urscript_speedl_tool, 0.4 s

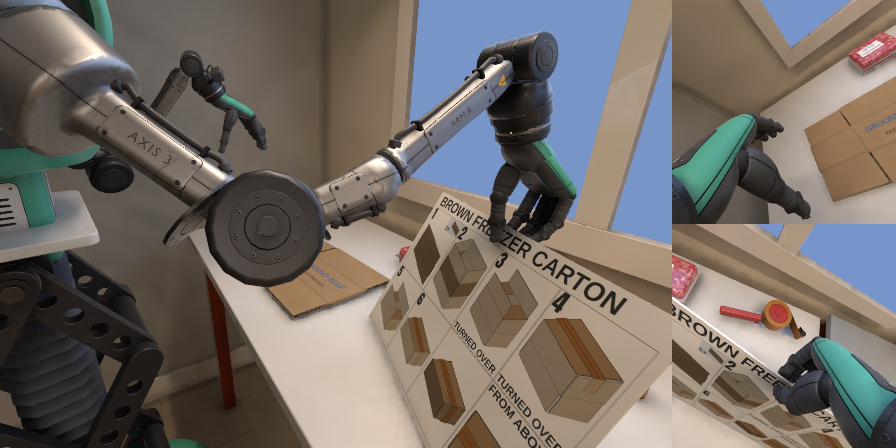R 236 175 440, -30 95 -6, 93 30 21, 0, tips 15 38 123, 20 51 125, 5 51 125, -12 52 121, -28 52 109. L -246 119 918, 0 100 0, -77 0 -64, 96, tips 15 12 123, 21 -106 124, 4 -106 125, -13 -107 122, -28 -104 102. Base. Camera 435, 0 34 94, 100 -1 0

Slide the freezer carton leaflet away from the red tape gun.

speedl(in_tool([-0.095, -0.029, 0.009, 0.01, 0.20, 0.63]), a=5) # right
rq_move(254) # right
set_thumb([0.000, 0.000, 0.000]) # right
set_index([0.000, 0.000, 0.000]) # right
set_middle([0.000, 0.000, 0.000]) # right
set_ring([0.000, 0.000, 0.000]) # right
set_little([0.000, 0.000, 0.000]) # right
speedl(in_tool([0.000, 0.000, 0.000, 0.00, 0.00, 0.00]), a=5) # left
rq_move(0) # left
set_thumb([0.000, 0.000, 0.000]) # left
set_index([0.000, 0.000, 0.000]) # left
set_middle([0.000, 0.000, 0.000]) # left
set_ring([0.000, 0.000, 0.000]) # left
set_little([0.000, 0.000, 0.000]) # left
set_base([0.000, 0.000, 0.000])
